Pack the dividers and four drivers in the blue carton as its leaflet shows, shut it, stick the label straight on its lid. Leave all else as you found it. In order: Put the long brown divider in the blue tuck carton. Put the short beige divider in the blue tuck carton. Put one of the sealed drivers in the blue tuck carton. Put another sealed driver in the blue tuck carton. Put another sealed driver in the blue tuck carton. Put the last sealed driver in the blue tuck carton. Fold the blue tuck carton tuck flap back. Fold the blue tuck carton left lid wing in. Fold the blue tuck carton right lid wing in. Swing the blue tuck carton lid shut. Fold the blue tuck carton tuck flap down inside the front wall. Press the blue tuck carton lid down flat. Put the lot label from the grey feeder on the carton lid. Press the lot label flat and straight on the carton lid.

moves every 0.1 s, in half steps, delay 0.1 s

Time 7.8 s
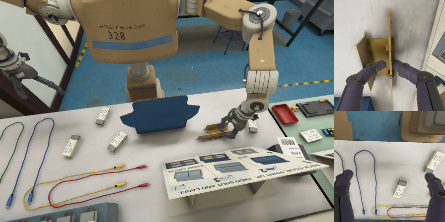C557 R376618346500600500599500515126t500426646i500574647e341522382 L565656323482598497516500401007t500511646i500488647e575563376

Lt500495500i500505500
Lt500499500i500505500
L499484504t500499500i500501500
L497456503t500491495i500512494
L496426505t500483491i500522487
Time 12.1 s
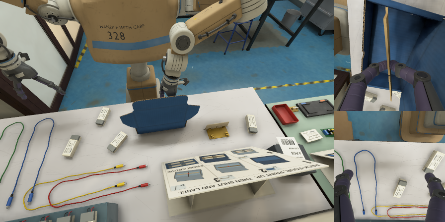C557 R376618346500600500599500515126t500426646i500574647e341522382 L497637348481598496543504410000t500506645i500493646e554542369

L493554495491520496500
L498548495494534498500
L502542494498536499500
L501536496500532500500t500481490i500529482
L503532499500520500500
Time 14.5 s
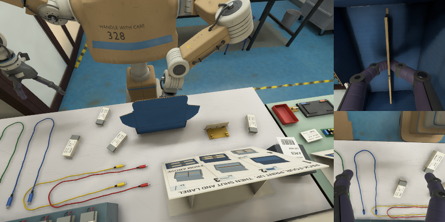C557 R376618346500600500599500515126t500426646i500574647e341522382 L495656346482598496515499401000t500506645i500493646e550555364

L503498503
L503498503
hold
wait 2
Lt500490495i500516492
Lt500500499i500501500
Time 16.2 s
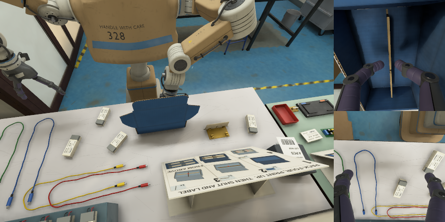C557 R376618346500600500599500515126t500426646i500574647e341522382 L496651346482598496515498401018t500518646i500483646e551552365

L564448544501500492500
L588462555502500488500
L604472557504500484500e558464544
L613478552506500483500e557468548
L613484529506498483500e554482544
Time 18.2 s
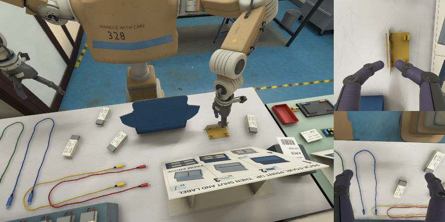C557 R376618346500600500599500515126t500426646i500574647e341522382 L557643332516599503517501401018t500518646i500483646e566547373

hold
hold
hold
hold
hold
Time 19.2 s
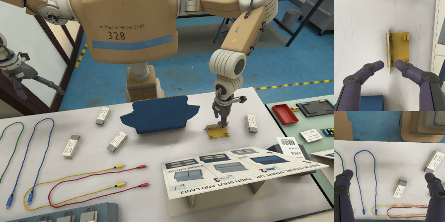C557 R376618346500600500599500515126t500426646i500574647e341522382 L557643332516599503517501401018t500518646i500483646e566547373

hold
hold
hold
hold
L497520503i500499501
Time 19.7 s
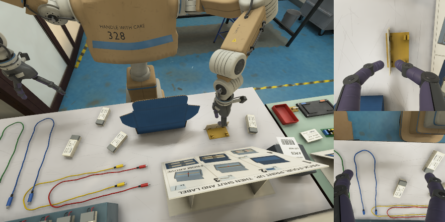C557 R376618346500600500599500515126t500426646i500574647e341522382 L557643332516599503517501401018t500518646i500483646e566547373

L495542502e500540489
L497550503t500501500
L499542504
L497536503
L497528501
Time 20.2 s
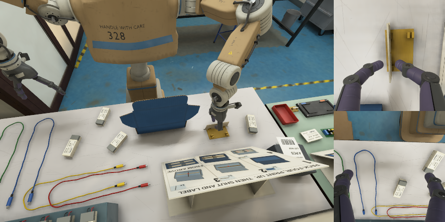C557 R376618346500600500599500515126t500426646i500574647e341522382 L556653332516599504517501401020t500519646i500482647e566554371

L500516500
hold
hold
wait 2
Lt500496501i500506500
hold
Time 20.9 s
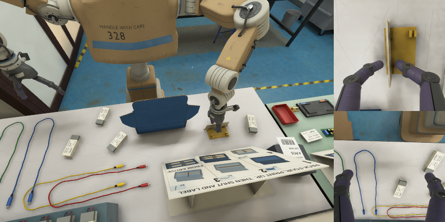C557 R376618346500600500599500515126t500426646i500574647e341522382 L556657332516599503517501401020t500519646i500482647e565557370

Lt500495500i500506499
Lt500494500i500506500
Lt500494500i500506500
Lt500495500i500505500
L500494504t500494500i500506500
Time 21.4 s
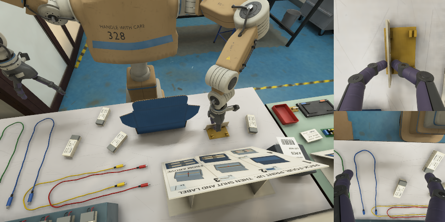C557 R376618346500600500599500515126t500426646i500574647e341522382 L556657332516599503517501401004t500511646i500490647e565557370

L500470504t500495498i500508497
L498444510500504500500t500488493i500519490
L490436537500514500500t500481488i500529481
L480440567500528500500t500480488i500529481
L472450594500542500500t500479489i500529482
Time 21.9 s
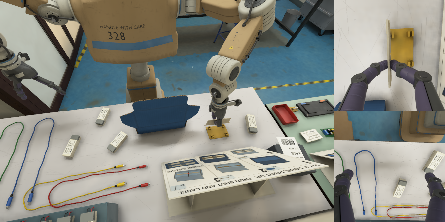C557 R376618346500600500599500515126t500426646i500574647e341522382 L555648335516599502512500401000t500508645i500494646e568551373

L465460607503550499500t500480489
L452470595503556499500
L440476571504560500500e481470499
L429482545505562498500
L422488524503562499500
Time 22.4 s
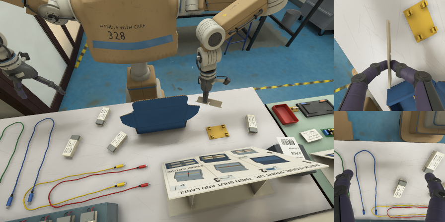C557 R376618347500600500599500515126t500426646i500574647e341522382 L544638358516599494467500406000t500507645i500494646e574541381

L420494508503562499500
L419496499503560499500
L416496491503562499500
L414498484502562501500
L414500479502562501500
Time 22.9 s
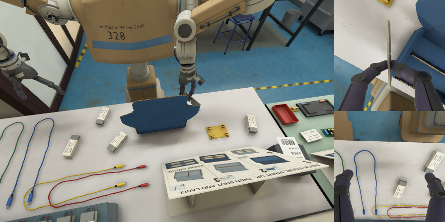C557 R376618346500600500599500515126t500426646i500574647e341522382 L523636360514598488422503438000t500507645i500494646e558538372

L412502477502562501500e438502478
L412504477502562501500e436502482
L416504474500560500500
L431502478499548502500
L448502484499536502500
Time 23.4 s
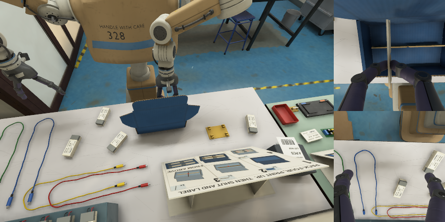C557 R376618346500600500599500515126t500426646i500574647e341522382 L500638354507599484401505489000t500507645i500494646e541539367

L473500492499520502500
L492498499
hold
hold
L499518502496494494500
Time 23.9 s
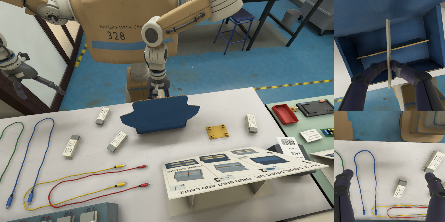C557 R376618346500600500599500515126t500426646i500574647e341522382 L493638351503599484400504506000t500507645i500494646e536540366

L497538501495488492500
L494536500496474494500
L496524500499464497500
L497518501500472500500
L499518502500486500500
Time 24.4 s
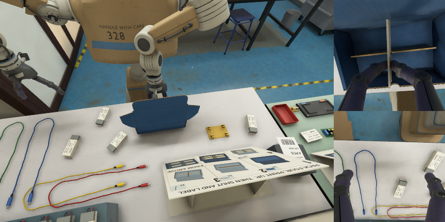C557 R376618346500600500599500515126t500426646i500574647e341522382 L491645351510598483401508489000t500507645i500494646e528546363

L501520503498494499500
L501520503
L501512503
hold
hold
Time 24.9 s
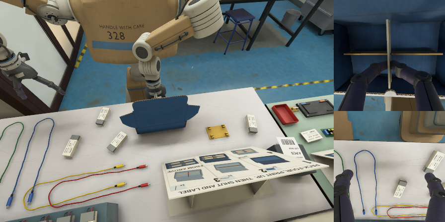C557 R376618346500600500599500515126t500426646i500574647e341522382 L491650351512598483402509482000t500507645i500494646e526550362

hold
L501500503
L501504503
L501508503
L501510503
L501510503
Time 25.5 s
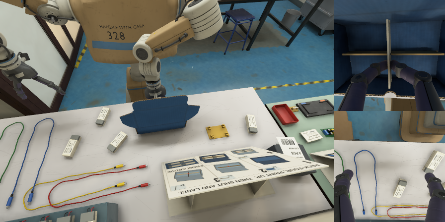C557 R376618346500600500599500515126t500426646i500574647e341522382 L491652351512598483402509482000t500507645i500494646e526551362

L502508501
L504508501
L503508503
L501508503
L501508503
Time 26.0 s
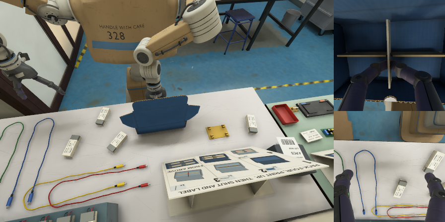C557 R376618346500600500599500515126t500426646i500574647e341522382 L491655351512598483402509482000t500507645i500494646e526553362

L500510504
L500510504
L501508503
L501508503i500530481
L501498503
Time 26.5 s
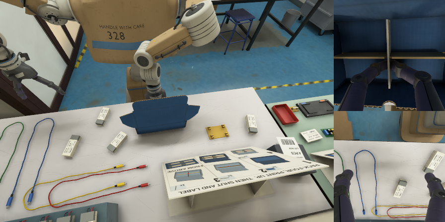C557 R376618346500600500599500515126t500426646i500574647e341522382 L491657351512598483402509482000t500507645i500494646e525555362

hold
hold
hold
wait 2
R475514510492496486500t500508500i500492500 Lt500487494i500521489
R453534516485490473500t500512500i500488500 L501492503t500497499i500505498
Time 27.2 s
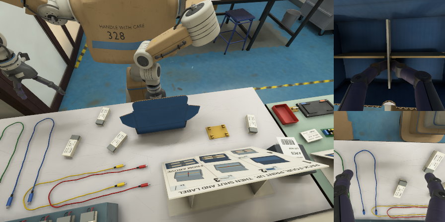C557 R376618346500600500599500515126t500426646i500574647e341522382 L491657351512598483402509482000t500507645i500494646e525555362

R468544522484484468500t500511500i500489500 L499468502t500501500i500499500
R500544522487478472500t500508499i500490499 L506442502502502501500t500503500i500497500
R530540516490474477500t500506500i500489500 L531426508511512500500t500506499i500493499
R547538512491472479500t500505500i500489500 L556418517519526496500t500510500i500490500
R560538512490468481500t500506500i500488500 L578414526528540494500t500507500i500492500
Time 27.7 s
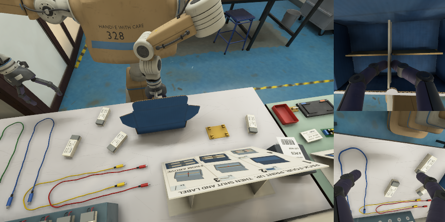C557 R372629350527596491592477531098t500441646i500556647e321550398 L493647352511598485401509486004t500511646i500490646e530548363

R568538511488462480500t500507500i500489500 L592414533535548492500t500503500i500496500
R569534510488462482500t500508500i500489500 L595416537538552491500i500499500
R568528507487462484500t500508500i500495500 L595416537538554491500e553436546
R568524507488462487500t500508500i500495500 L595416537538552491500e530426555
R572520508487460489500t500508500e523604462 L600416536540552492500t500500501e516430553
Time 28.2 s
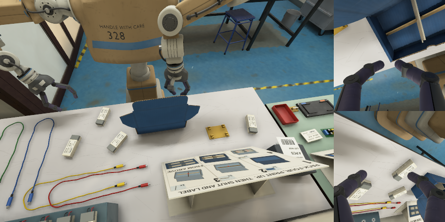C557 R390638352545589494573468561072t500452646i500541647e320567394 L516626360516598507406513530018t500518645i500483646e549531372

R572514508487458491500t500508500i500497500e530574456 L596418535540552492500e495432552
R569510510483456494500i500486498e531552452 L590422533537548493500e480438546
R563508509482458495500i500499500e531540452 L573436528529540492500e476454536
R558506510484460496500e531528452 L553452523522530493500e473466526
R555504513484458498500e535518449 L533472515514516497500e477480515
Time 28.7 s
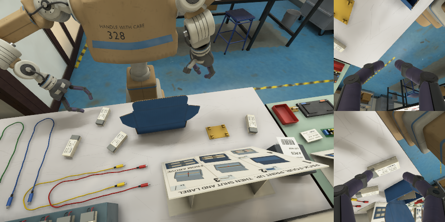C557 R408643354553585501541473587052t500462646i500531646e327586383 L539606368530592526428503570018t500518646i500483646e551514386

R552502516484456498500e535510449
R554502516483450500500e539504442
R553500518481448499500e542494441 L501498503501500498500
R547498518483454500500e540492447
R535496516485462501500e538494457
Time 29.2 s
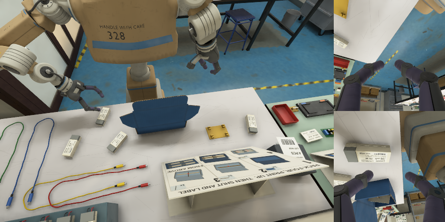C557 R421644358551585511500487599058t500462646i500537647e337588369 L543602369533590530434499575018t500518646i500483646e548511389

R535496516484458502500e542484452
R537498516481450504500e549470444
R534498513481446505500e555460442
R525498512480448507500e554458448
R515500510482454508500e548458459
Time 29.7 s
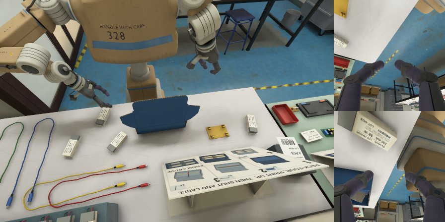C557 R430645361543589517459502591058t500462646i500537647e348583355 L543602369533589530434500575018t500518646i500483646e548511388

R508500507484460509500e541458466
R501500503483460511500e549452467
R497502497480452514500e558444467
R493500491476448517500e561440470
R485500488475446520500e565440476
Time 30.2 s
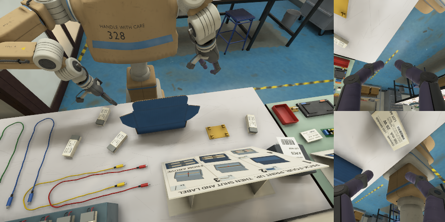C557 R431646362527595517425510566058t500462646i500537647e361570346 L543602369533589530434500575018t500518646i500483646e548511388

R479498483476448523500e565438482
R474498479476450523500e563436488
R476498480479460520500e552446494
R484496487486472514500e539468498
R491498496493484508500
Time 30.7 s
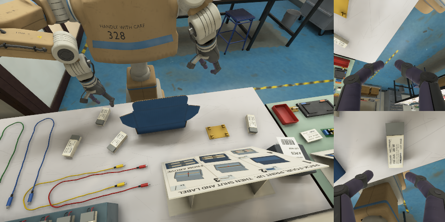C557 R425646356504600503403503524058t500462646i500537647e377554342 L544602369533589530434500575018t500518646i500483646e548511388

R496496499497494503500
R499498502
hold
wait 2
R500496504
R500496506
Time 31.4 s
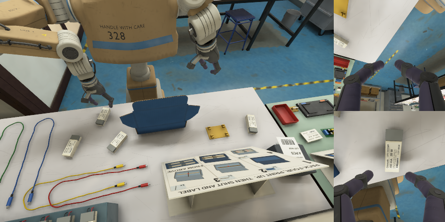C557 R423646355500600500402500517058t500462646i500537647e379553341 L544602369533589530434500575018t500518646i500483646e548511389

R500496504
hold
hold
hold
R493520502
R489540500
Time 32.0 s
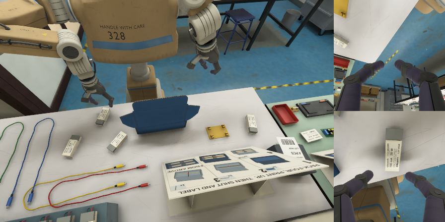C557 R424646356500600500402500518058t500462646i500537647e379553341 L544602369533589530434500575018t500518646i500483646e548511389

R490544498
R494538500
R497532501
R499526502
R499514502
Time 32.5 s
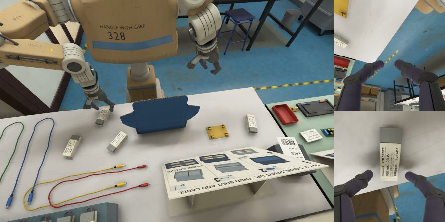C557 R422657355500600500402500518058t500462646i500537647e379561340 L544602369533589530434500575018t500518646i500483646e548511389

hold
hold
hold
Rt500505500i500495500
hold
Rt500505500i500495500
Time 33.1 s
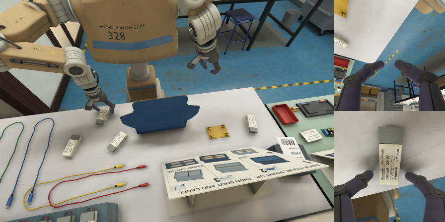C557 R422659355500600500402500518056t500464646i500536647e379563340 L544602369533589530434500575018t500518646i500483646e548511389

Rt500505500i500495500
Rt500505500i500495500
Rt500505500i500494500
Rt500506500i500494500
Rt500506500i500494500
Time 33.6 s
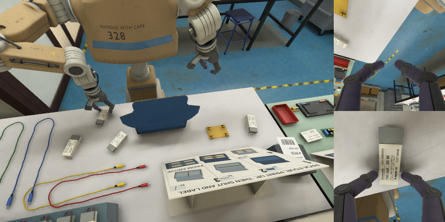C557 R422659355500600500402500518039t500472646i500528647e379563340 L544602369533589530434500575018t500518646i500483646e548511389

Rt500506500i500494500
Rt500502499i500498499
Rt500513495i500480493
Rt500526488i500463481
Rt500533483i500453472
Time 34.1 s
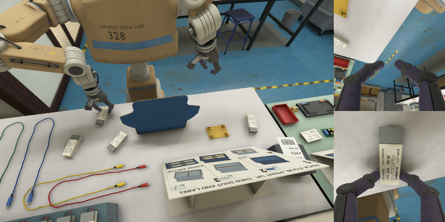C557 R422659355500600500402500518029t500477646i500523647e379563340 L544602369533589530434500575018t500518646i500483646e548511389

hold
R501480503
R503450503500502500500
R521430502500512494500
R551430496501528485500
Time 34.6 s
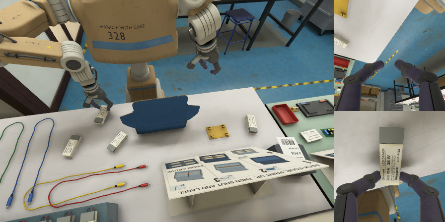C557 R422652355500600500402500519028t500479645i500523646e378560341 L544602369533589530434500575018t500518646i500483646e548511389

R577436489503542480500
R589446485505550476500e518474503
R594452485504554474500
R593454487502552473500
R590458488502552473500
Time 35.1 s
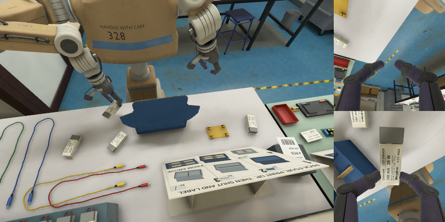C557 R444638352520598498419518556028t500479645i500523646e381551341 L544602369533589530434500575018t500518646i500483646e548511388

R591462486502554473500
R591468486504552474500
R593474487504552474500
R592482488502552473500
R592488490502552473500
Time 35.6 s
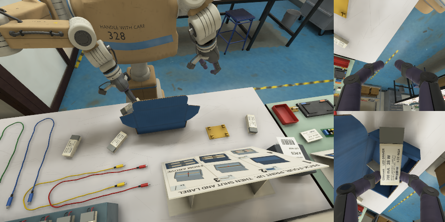C557 R469630347539591487460530587028t500479645i500523646e392551341 L544602369533589530434500575018t500518646i500483646e548511389

R580492492501546475500
R558496494501536481500
R534498496500522489500
R513498499498510495500
hold
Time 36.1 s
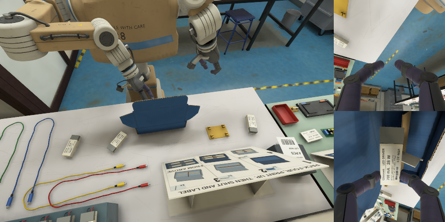C557 R486629345547585474495532595028t500479645i500523646e406555342 L544602369533589530434500575018t500518646i500483646e548511389

hold
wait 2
R497498501
R496498500
hold
hold
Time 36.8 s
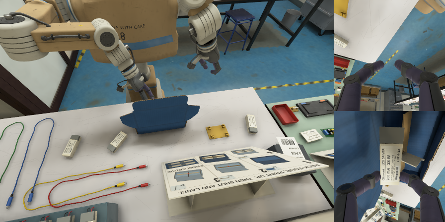C557 R486629344547584473495533594028t500479645i500523646e406555342 L544602369533589530434500575018t500518646i500483646e548511389

hold
R497526492e495520496
R496554481e490540494
R495564481e488550493
R494558489e488550493
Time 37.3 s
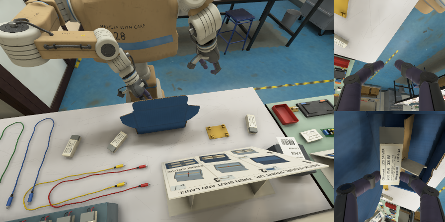C557 R486636342547584473495533594028t500479645i500523646e405559341 L544602369533589530434500575018t500518646i500483646e548511389

R493548495e491540496
R496540499
R498530499
R499524502
R499514502
